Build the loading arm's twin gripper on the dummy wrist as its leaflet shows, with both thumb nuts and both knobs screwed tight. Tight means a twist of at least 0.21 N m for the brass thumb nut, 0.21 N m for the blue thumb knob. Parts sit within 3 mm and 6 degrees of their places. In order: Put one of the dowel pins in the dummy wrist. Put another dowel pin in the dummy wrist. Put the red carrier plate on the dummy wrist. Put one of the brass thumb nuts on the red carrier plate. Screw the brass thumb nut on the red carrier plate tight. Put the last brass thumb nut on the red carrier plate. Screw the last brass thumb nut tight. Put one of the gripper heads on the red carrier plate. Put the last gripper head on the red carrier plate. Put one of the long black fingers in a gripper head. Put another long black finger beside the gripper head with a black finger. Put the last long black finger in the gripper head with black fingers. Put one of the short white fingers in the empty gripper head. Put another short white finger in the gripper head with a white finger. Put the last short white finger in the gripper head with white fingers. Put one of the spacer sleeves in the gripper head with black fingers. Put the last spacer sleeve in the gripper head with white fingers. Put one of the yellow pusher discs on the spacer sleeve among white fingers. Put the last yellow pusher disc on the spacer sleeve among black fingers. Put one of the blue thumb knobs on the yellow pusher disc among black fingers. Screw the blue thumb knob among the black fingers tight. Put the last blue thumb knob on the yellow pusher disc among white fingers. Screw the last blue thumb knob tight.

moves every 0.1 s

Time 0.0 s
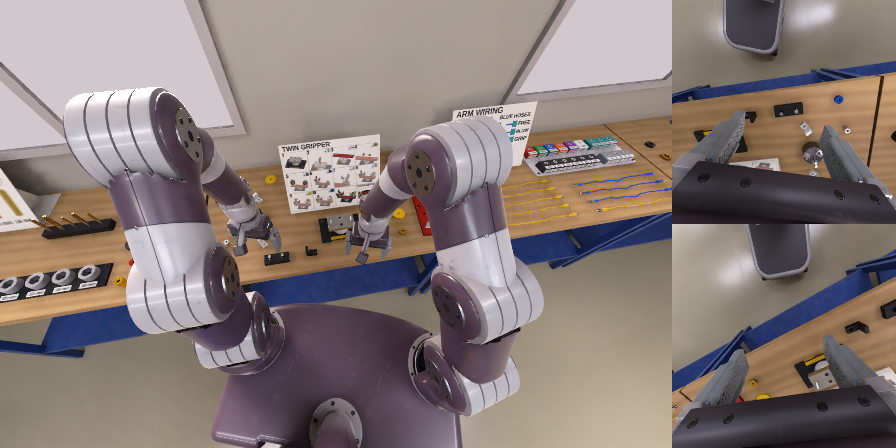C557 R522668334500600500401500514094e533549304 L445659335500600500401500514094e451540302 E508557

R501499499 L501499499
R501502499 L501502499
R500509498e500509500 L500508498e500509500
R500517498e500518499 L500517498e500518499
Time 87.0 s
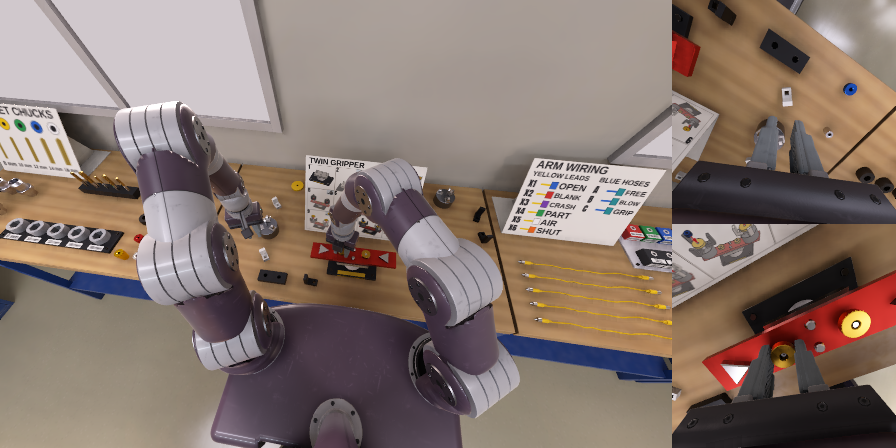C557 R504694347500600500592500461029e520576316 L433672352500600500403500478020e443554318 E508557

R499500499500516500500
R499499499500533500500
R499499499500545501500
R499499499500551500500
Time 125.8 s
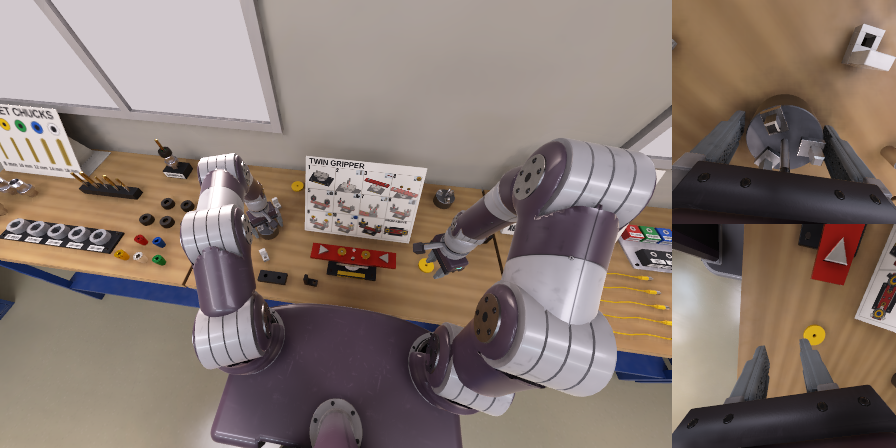C557 R572671322500600500477500597040e563550295 L431711381500600500415500448094e440596343 E508557

hold
L500499499500500500460
L500499499500500500460
L500499499500500500460
L500500498500500500490
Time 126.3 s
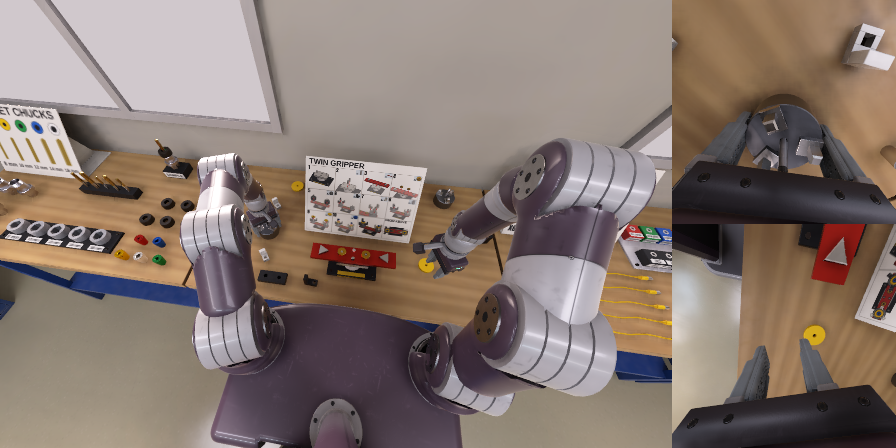C557 R572671322500600500477500597040e563550296 L431711381501600500415501448081e439596343 E508557

L500500499500500501490
L500500499500500501490
hold
hold
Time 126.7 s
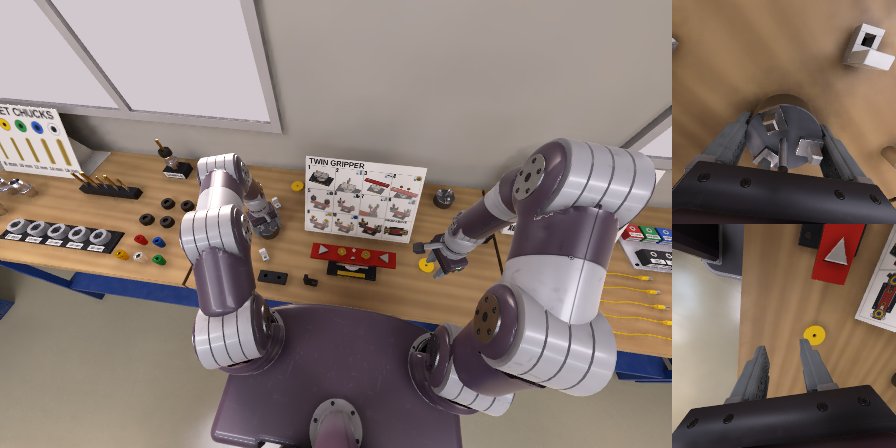C557 R572671322500600500477500597040e563550296 L431711381501600500415501448081e439596343 E508557

hold
hold
L500494499
L502487498
L509473495500498501500
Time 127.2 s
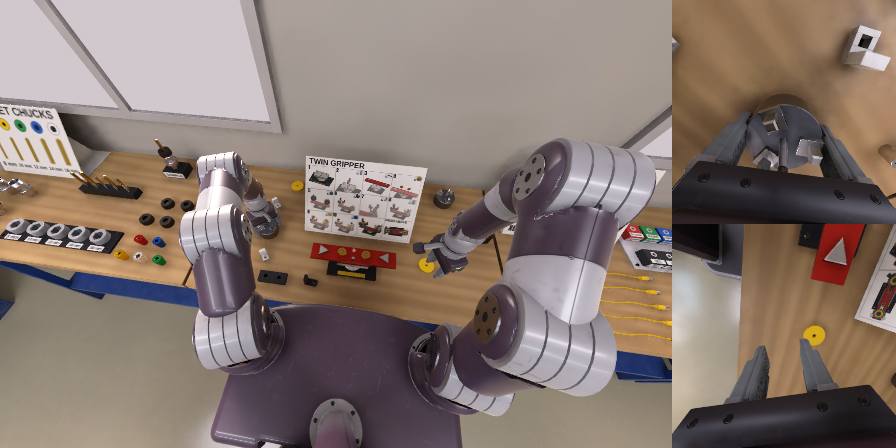C557 R572671322500600500477500597040e564550295 L431710380500600500415500448081e440594342 E508557

L518462489500496500500
L531453481500494500500
L542452476500493500500
L550459472499492500500
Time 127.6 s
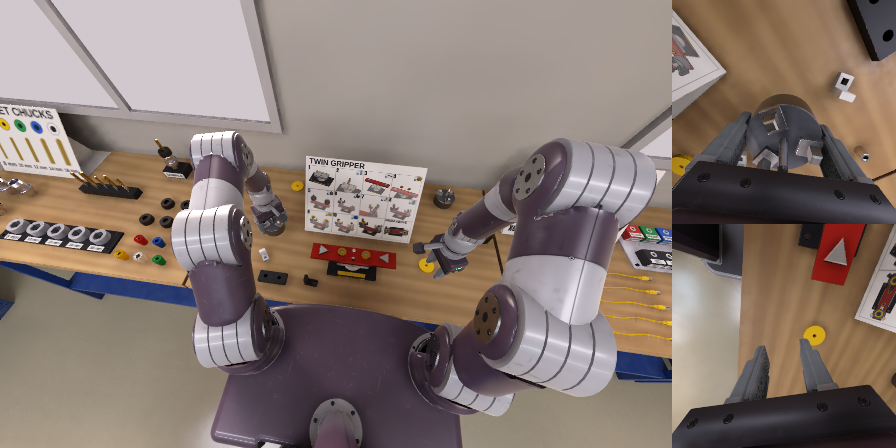C557 R572671322500600500477500597040e564550295 L443692373500600501419500441081e449576336 E508557

L554470470499491499500
L554482469499490499500
L553492469499490499500
L553497469500490499500
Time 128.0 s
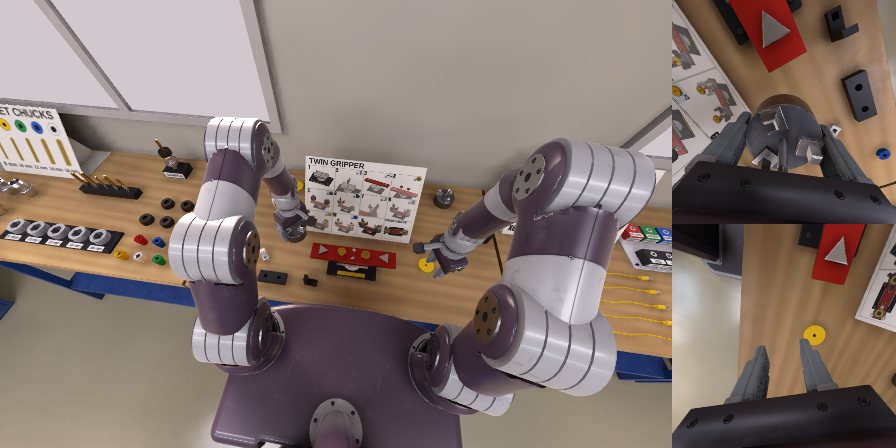C557 R572671322500600500477500597040e563550295 L466685361499600500429500430081e463565329 E508557

L551499470500491499500
R500499499 L544502475500492499500
L533506481499494499500
L520507489500496499500
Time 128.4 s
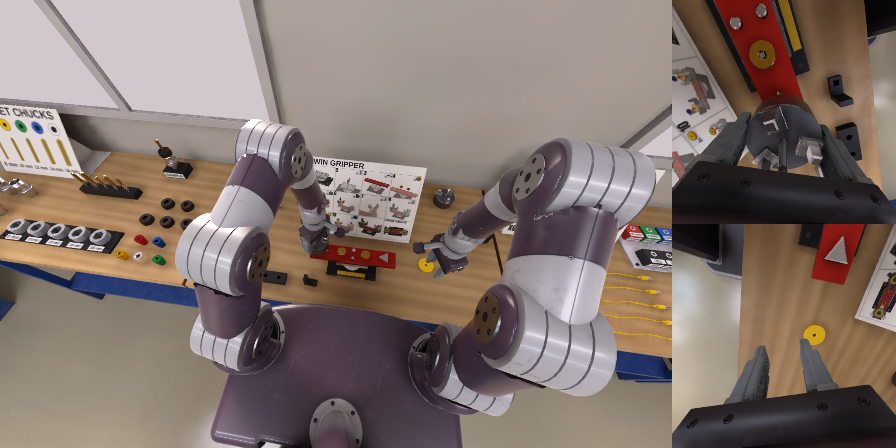C557 R572671323500600500477500597040e563550296 L484687351500600500437500422081e475565325 E508557

L509507495
L503503497
hold
L500497499500500500500
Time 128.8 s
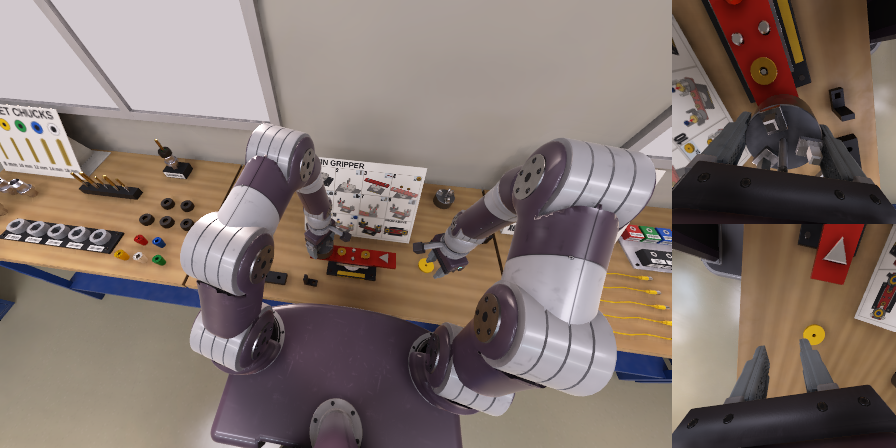C557 R572671322500600500477500597040e563550295 L487689349500600500439501421081e478567325 E508557

hold
hold
L500500499500499500500
L501501498500498500500
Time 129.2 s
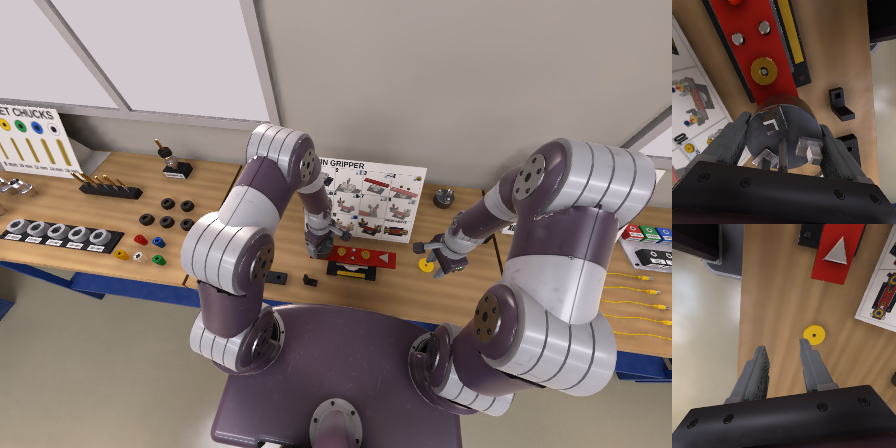C557 R572671322500600500477500597040e563550295 L487689350500600500439500421081e478567325 E508557

L500502498
L500501499
L500501499
L500501500
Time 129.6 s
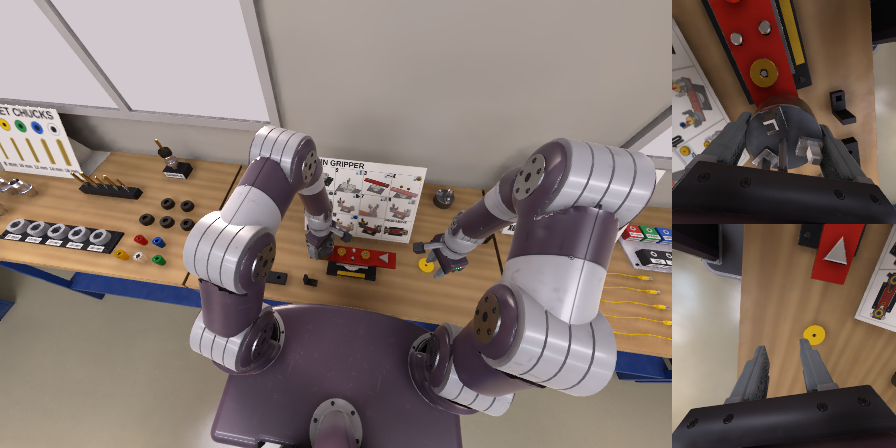C557 R572671322500600500477500597040e563550295 L487691349500600500440500420081e478568326 E508557

L499502500
L500503499
L500503499
L500501499
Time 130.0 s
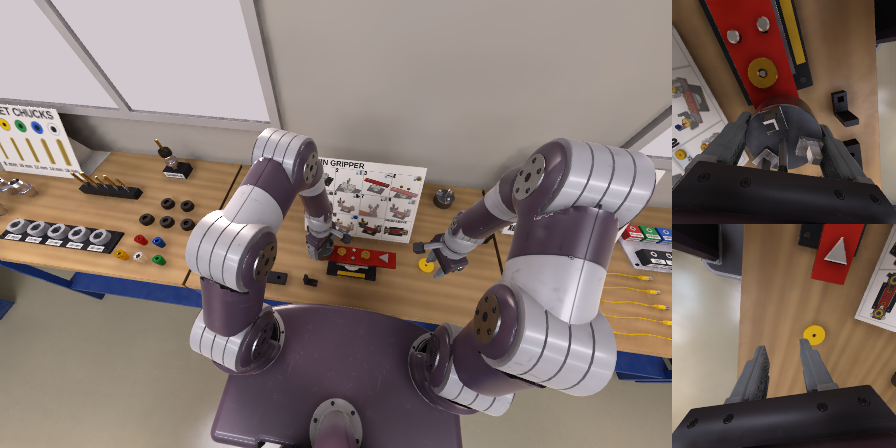C557 R572671322500600500477500597040e563550295 L487693349500600500440500420081e479570327 E508557

L500501499
L500502499
hold
L500498500500500500500
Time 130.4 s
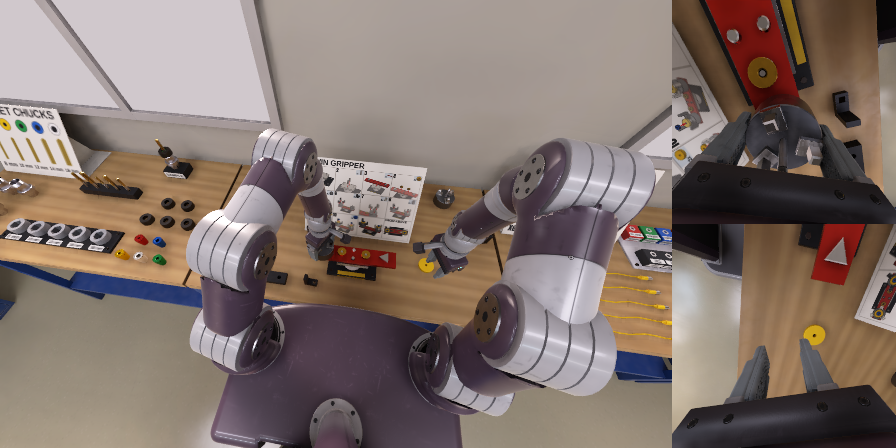C557 R572671323500600501477500597040e564550296 L487693350501600501440501420081e479570328 E508557

L500498499
hold
hold
hold
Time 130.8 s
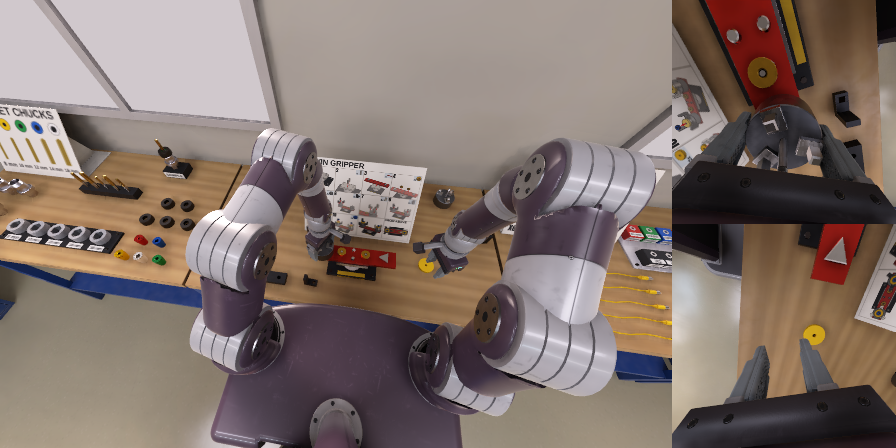C557 R572671323500600500477500597040e563550296 L487693350501600500440501420081e478570327 E508557

hold
L500498499500500501514
L500498499500500501509
hold
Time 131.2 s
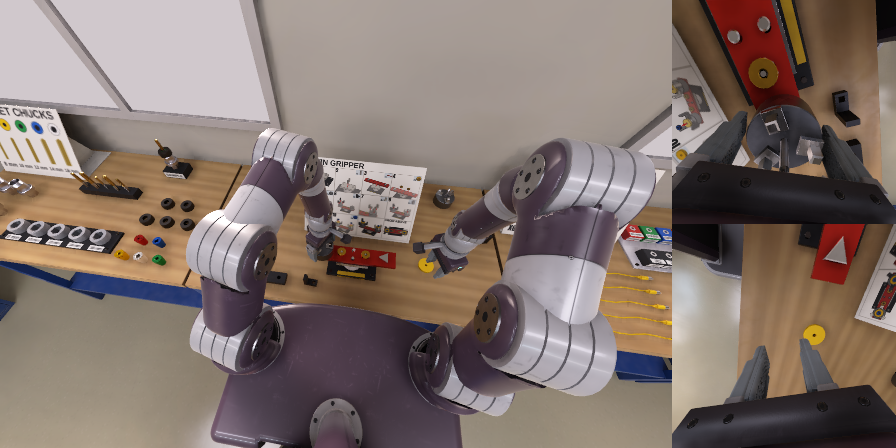C557 R572671323500600500477500597040e563550296 L487693350500600500440500420090e478570327 E508557

L500499498
hold
L499499499
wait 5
L499500499
hold
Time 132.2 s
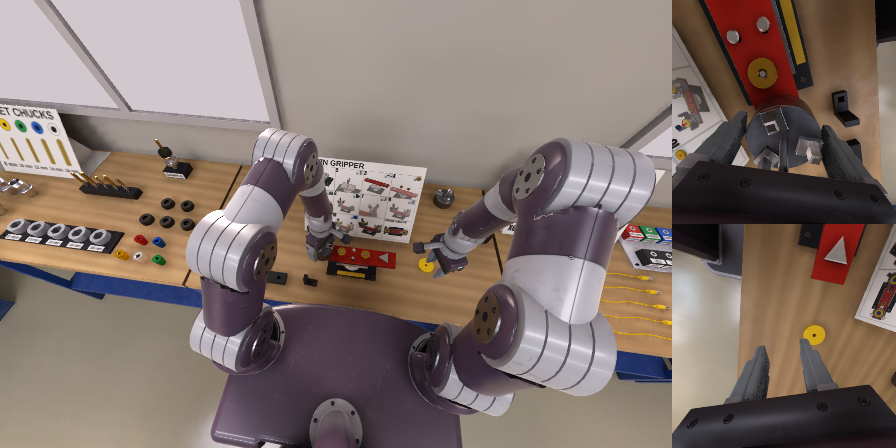C557 R572671323500600500477500597040e563550296 L487693350500600500440500420090e479570327 E508557

hold
L499499499
hold
L499498499
L499492499
L499484499
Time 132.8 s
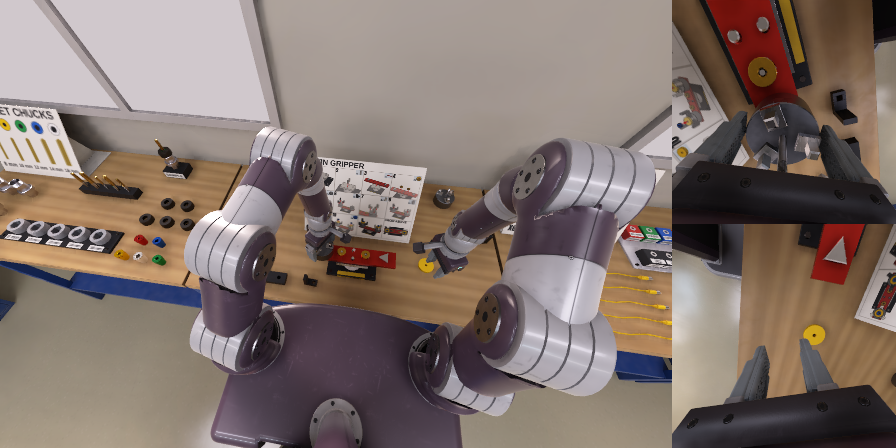C557 R572671323500600500477500597040e563550296 L487691349500600500440500420090e478569326 E508557

L499471499
L497461499
L487461502499501500500
L475468505499502500500
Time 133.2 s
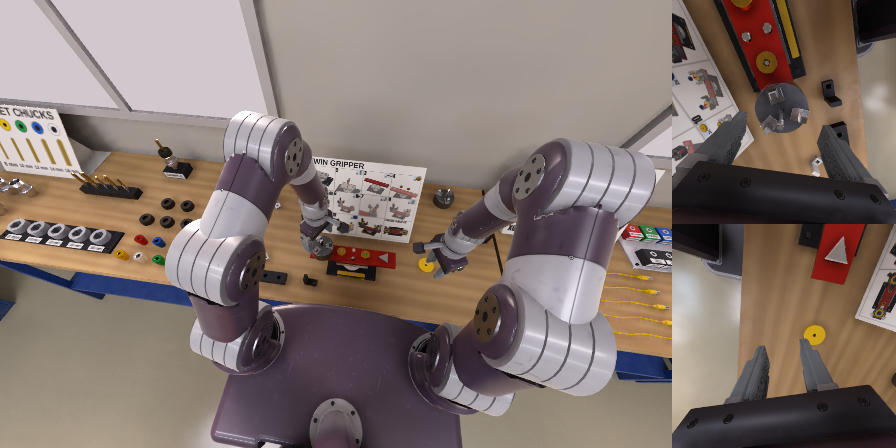C557 R572671323500600500477500597040e563550296 L483676350500600500439500421090e474558320 E508557

L463480507499503500500
L459491508500504500500
L466498506
L477499504500502501500
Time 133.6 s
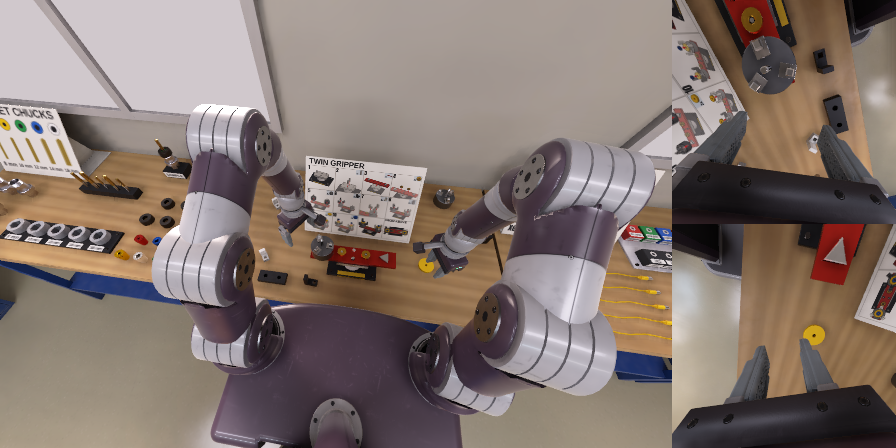C557 R572671323500600500477500597040e564550296 L469672353501600500436501424090e464554319 E508557

L489499501
hold
hold
hold
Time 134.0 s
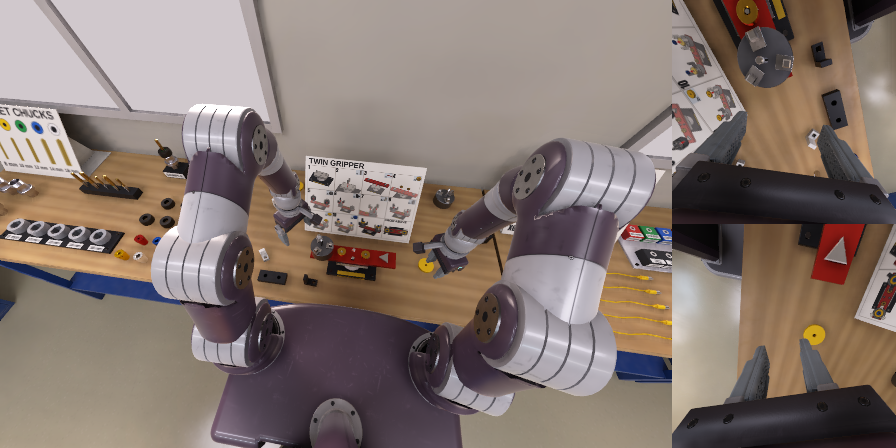C557 R572671323500600500477500597040e563550296 L467672354500600500435500424090e463554319 E508557

B500500501
B498498506
B493494516
L500499498 B488490527
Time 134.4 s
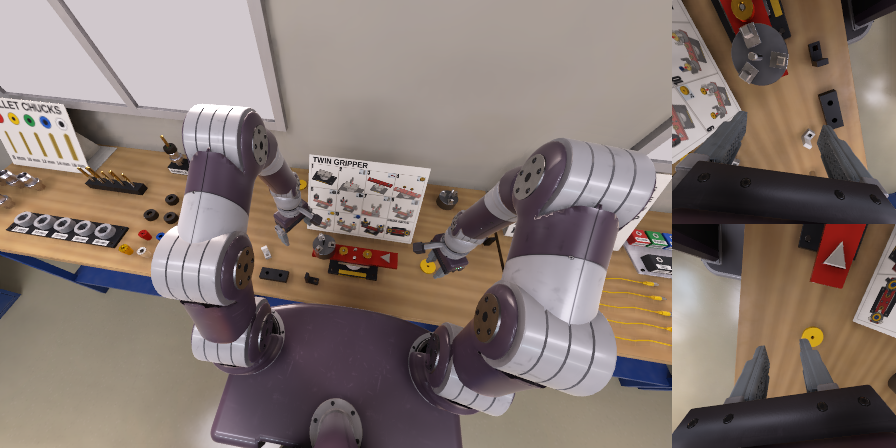C557 R572671322500600500477500597040e564550294 L467673353500600500435500424090e464554319 E508557

B484486538
B480482549
B477479558
B475476564
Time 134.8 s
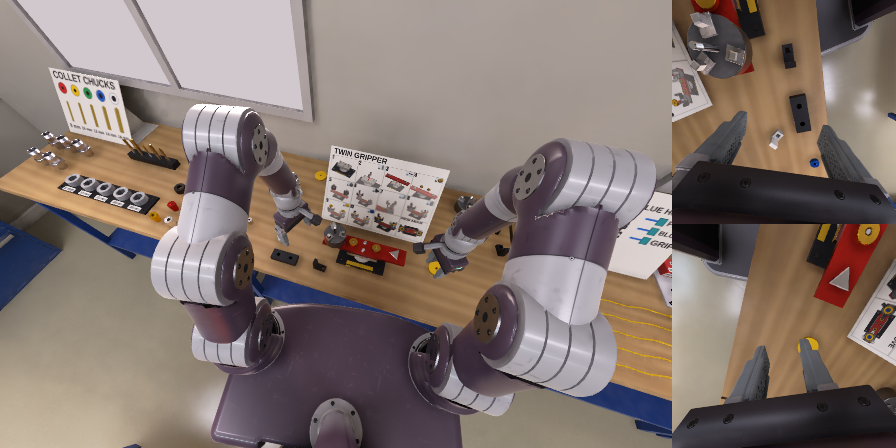C557 R572671322500600500477500597040e564550296 L467672354500600500435500424090e464554321 E508557

B472474570
B470472575
B470471577
B469470579
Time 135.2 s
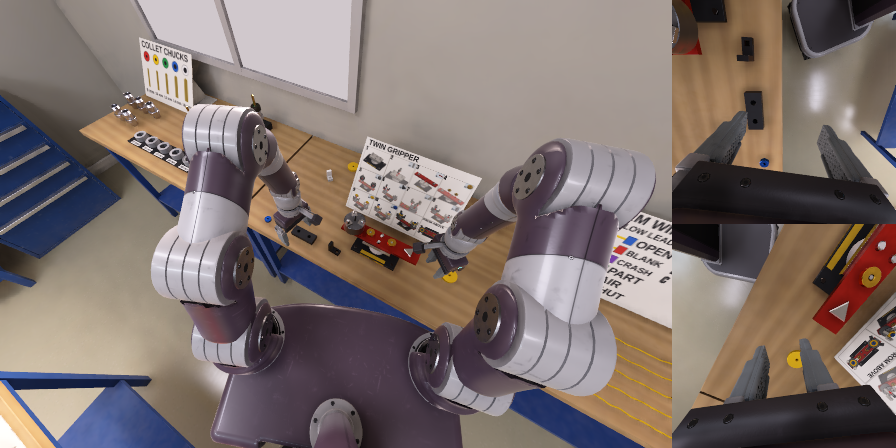C557 R572671323500600500477500597040e564550296 L467672354500600500435500424090e464554322 E508557

B470471578
B471472575
B472474571
B474476564
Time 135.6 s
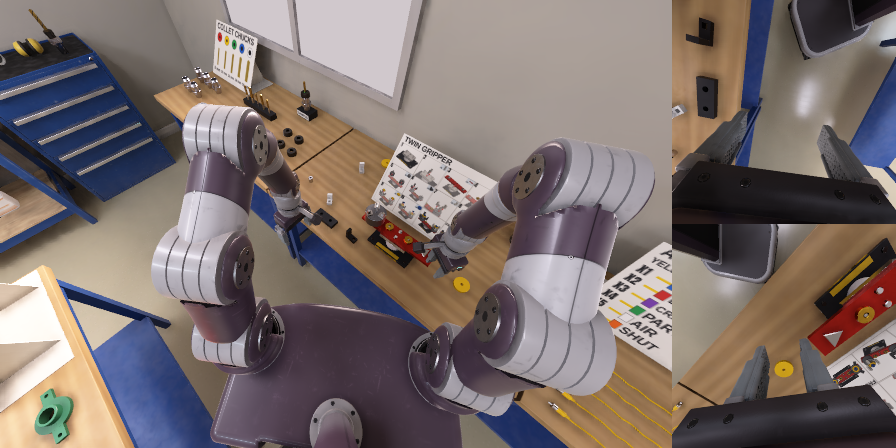C557 R572671323500600500477500597040e563550296 L467672354500600500435500424090e463555322 E508557

B477479557
B481483547
B485487537
B489490526
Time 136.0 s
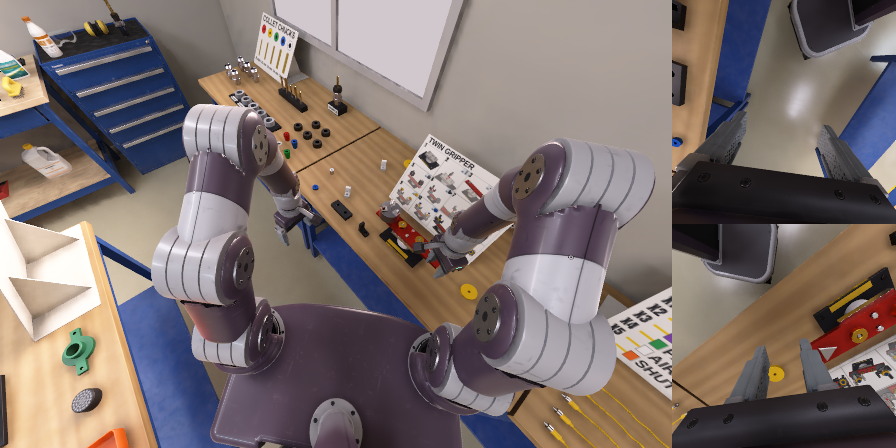C557 R572671323500600501477500597040e563550297 L467672354500600500435500424090e463555321 E508557

B494494515
B498498507
L499500501 B497496509
B493492519
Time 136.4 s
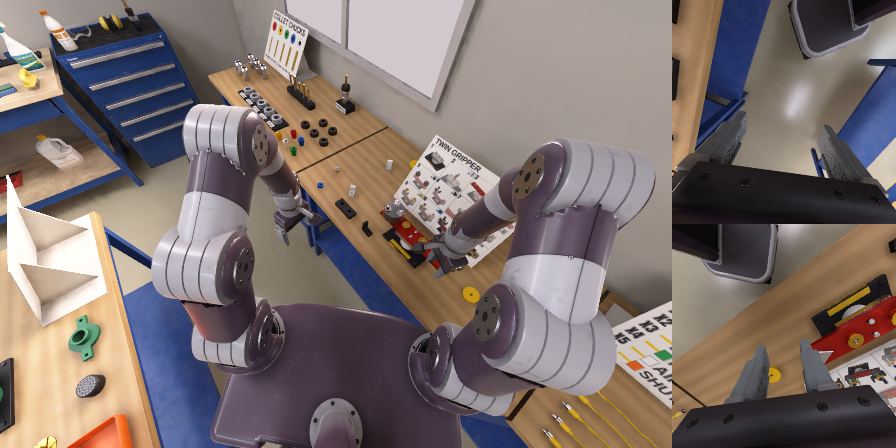C557 R573671322500600500477500597040e564550295 L467673354500600500435500424090e463555319 E508557

B489486532
B486481542
B483477552
B481474560
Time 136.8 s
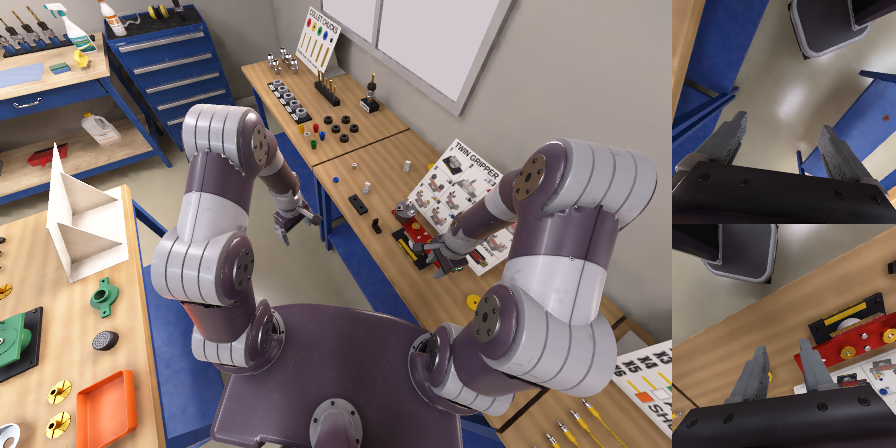C557 R572671322500600501477500597040e563550296 L467672354500600500435500424090e463554321 E508557

B479470567
B477468572
B476466576
B476465578
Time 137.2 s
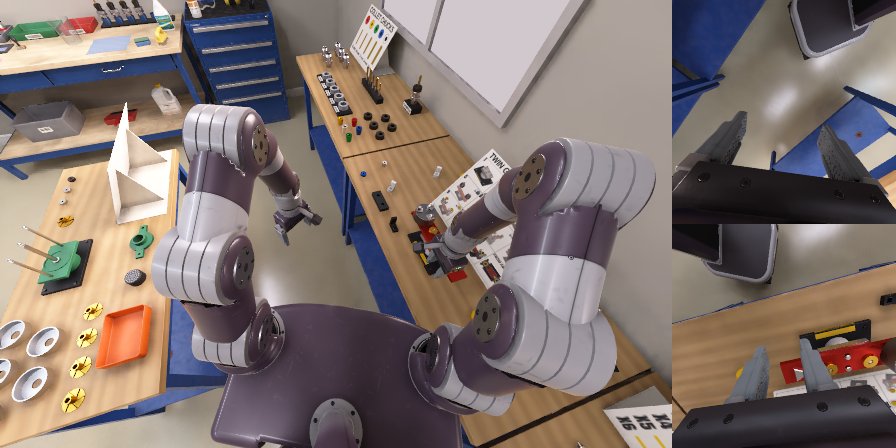C557 R572671323500600500477500597040e563550296 L467672354500600500435500424090e464555322 E508557

B475465579
B476466577
B477467573
B478469568
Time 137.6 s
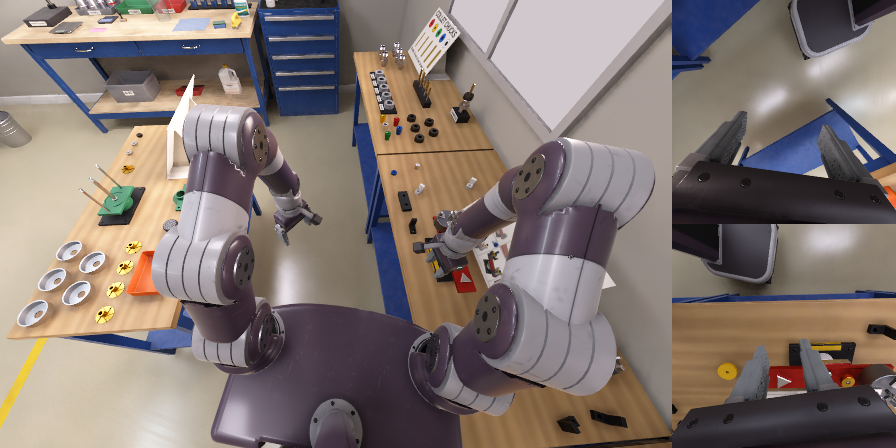C557 R572671323500600500477500597040e563550296 L467672354500600500435500424090e463555322 E508557

B480472563
B483476554
B486481544
B489486533
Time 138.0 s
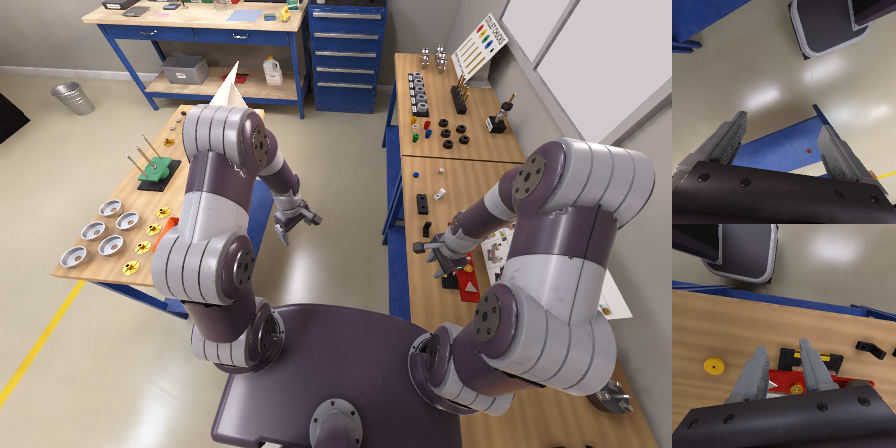C557 R572671323500600501477499597040e563550297 L467672354500600500435500424090e462555321 E508557

B492490523
B496495511
hold
hold
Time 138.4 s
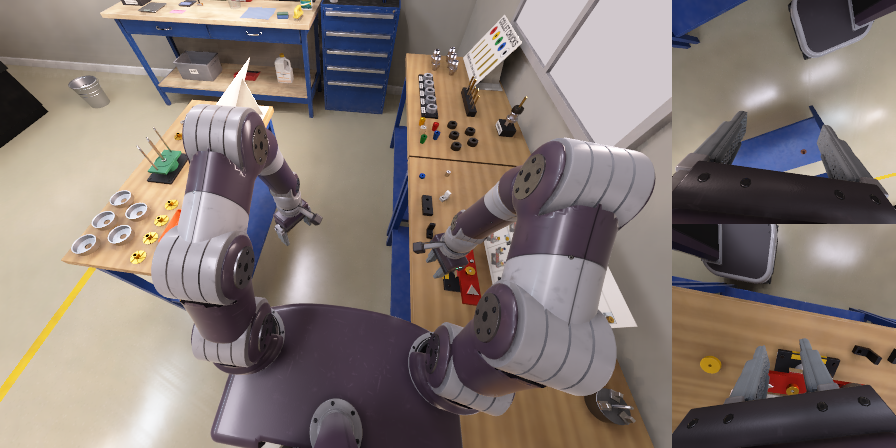C557 R572671323500600500477500597040e563550296 L467672354500600500435500424090e462555319 E508557

hold
hold
hold
hold
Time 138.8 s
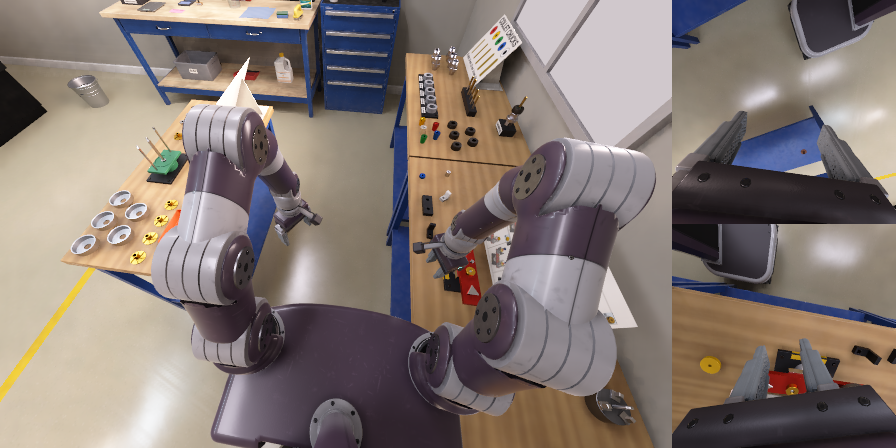C557 R572671323500600500477500597040e563550296 L467672354500600500435500424090e463555319 E508557

hold
hold
E497500
E481501
E454502
